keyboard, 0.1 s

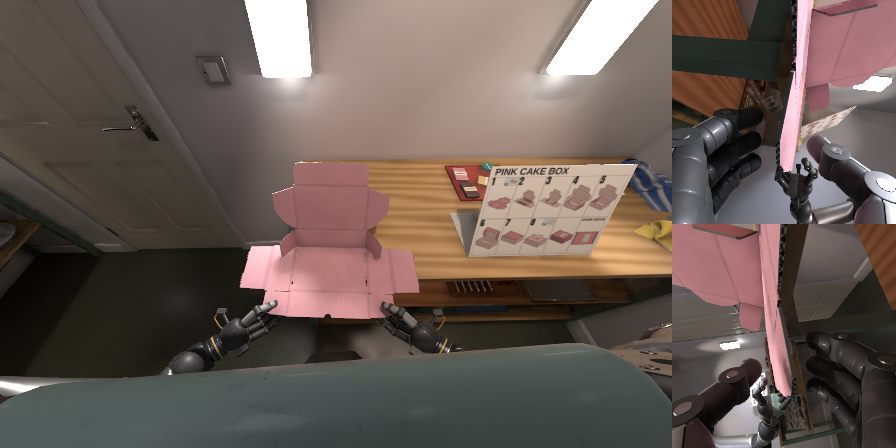R 148 679 180, -75 17 63, 13 99 -11, 37, tips 0 -28 145, 23 27 146, 0 26 146, -23 26 147. L -185 681 184, 75 18 64, 14 -98 11, 37, tips 0 28 144, 23 -26 146, 0 -27 146, -23 -26 147. Base. Head -4 54. Camera 1503, 0 81 59, 100 0 0

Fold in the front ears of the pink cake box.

R> f1 w1
